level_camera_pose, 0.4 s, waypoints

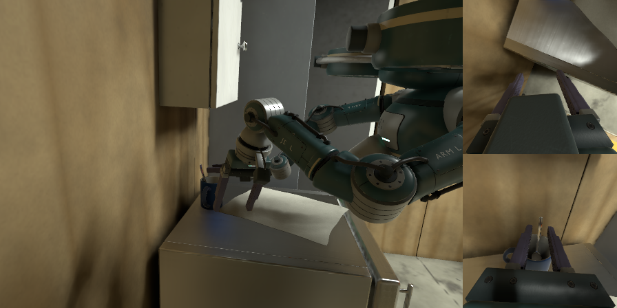R -48 288 962, -89 18 41, 42 0 91, 30. L 16 269 620, -20 92 34, 95 9 31, 66. Camera 422, 1 24 97, 100 -4 0
R488572490411518541542500591030 L504567405480592534595509531066

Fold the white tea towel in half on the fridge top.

R498565487410520540541503591030 L504567406481592534595509531066
